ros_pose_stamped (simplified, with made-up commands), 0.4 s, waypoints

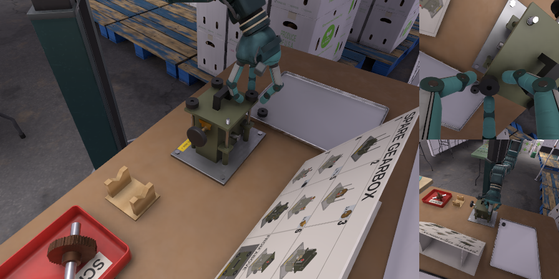R 332 -359 165, 0 0 -100, -70 72 0, 44, tips 0 -31 152, 27 16 152, -26 15 152. Base. Camera 120 -893 571, 14 69 -70, 98 -19 1
pose: {position: {x: 0.3321, y: -0.3587, z: 0.1653}, orientation: {x: 0.375, y: -0.927, z: 0.000, w: 0.000}}
gripper: {position: 0.0444}
thumb: {thumb_x: 0.0000, thumb_y: -0.0306, thumb_z: 0.1517}
index: {index_x: 0.0272, index_y: 0.0157, index_z: 0.1518}
middle: {middle_x: -0.0255, middle_y: 0.0147, middle_z: 0.1520}
base: {forward: 0.0000, left: 0.0000, turn_left: 0.000}

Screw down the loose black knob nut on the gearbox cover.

pose: {position: {x: 0.3317, y: -0.3587, z: 0.1646}, orientation: {x: 0.497, y: -0.868, z: 0.000, w: 0.000}}
gripper: {position: 0.0459}
thumb: {thumb_x: 0.0000, thumb_y: -0.0308, thumb_z: 0.1516}
index: {index_x: 0.0272, index_y: 0.0154, index_z: 0.1522}
middle: {middle_x: -0.0258, middle_y: 0.0150, middle_z: 0.1519}
base: {forward: 0.0002, left: 0.0000, turn_left: 0.000}
